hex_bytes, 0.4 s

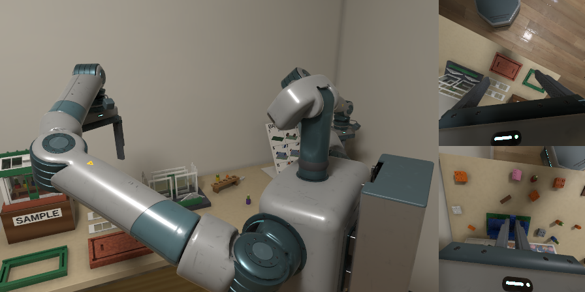R 533 635 1446, 0 100 -1, -94 -1 -34, 14. L -362 397 939, 0 100 0, -55 0 -83, 128. Base. Camera 1561, -1 35 94, 100 2 0

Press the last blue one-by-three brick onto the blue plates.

64A51E88C8157F7785FFF800800800800800800000800800800
